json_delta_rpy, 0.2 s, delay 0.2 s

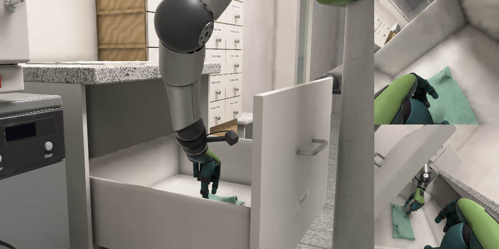R 350 -132 727, 9 58 -81, 0 81 58, 29, tips 15 16 124, 15 77 125, 6 43 74, -10 40 66, -21 39 60. L 324 198 570, -1 0 -100, -48 88 1, 28, tips 15 -17 124, 15 -77 125, 6 -43 74, -10 -40 66, -21 -39 60. Camera -442 843 923, 79 -59 -17, -60 -80 0

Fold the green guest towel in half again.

{"left": {"position": {"x": 3.2, "y": -3.4, "z": -18.4}}}
